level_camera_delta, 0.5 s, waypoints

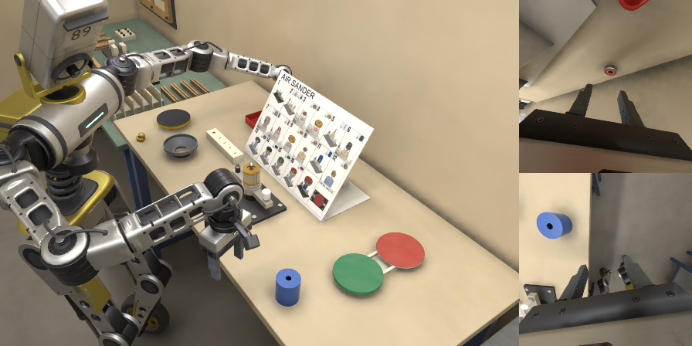R -65 772 672, 0 100 0, -61 0 -79, 64. L 205 877 1424, 61 76 -21, 32 0 95, 46. Base. Camera 934, 0 62 79, 100 0 0

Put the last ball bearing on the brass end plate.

L501541503500496500500 B500500500
